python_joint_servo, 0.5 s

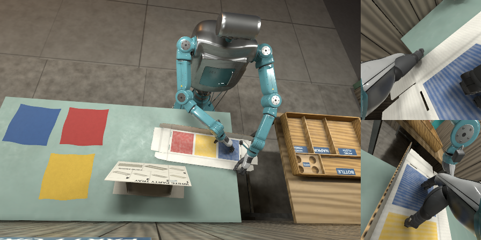R joints 56 0 -57 61 49 -55 -21, 549 76 815, 7 -1 -100, 43 90 2, 96, tips 16 -10 122, 21 106 124, 5 106 125. L joints 72 20 -85 43 72 -35 21, 668 184 785, -6 -13 -99, -99 15 4, 0, tips 64 -95 80, 23 -82 106, 5 -84 111. Torso joints 305. Base. Camera 960 -375 2076, -42 11 -90, 0 99 13
right.servo_j([0.985, 0.001, -1.002, 1.070, 0.852, -0.961, -0.364])
right.gripper.move(0.096)
right.move_thumb(0.016, -0.010, 0.122)
right.move_index(0.021, 0.106, 0.124)
right.move_middle(0.005, 0.106, 0.125)
left.servo_j([1.257, 0.356, -1.486, 0.748, 1.257, -0.605, 0.364])
left.gripper.move(0.000)
left.move_thumb(0.064, -0.095, 0.080)
left.move_index(0.023, -0.082, 0.106)
left.move_middle(0.005, -0.084, 0.111)
torso.move(0.305)
base.move(0.000, 0.000, 0.000)

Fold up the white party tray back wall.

right.servo_j([0.978, -0.015, -1.014, 1.018, 0.858, -0.959, -0.383])
right.gripper.move(0.087)
right.move_thumb(0.020, -0.007, 0.123)
right.move_middle(0.006, 0.103, 0.127)
left.servo_j([1.281, 0.412, -1.492, 0.858, 1.211, -0.635, 0.444])
left.move_index(0.023, -0.079, 0.105)
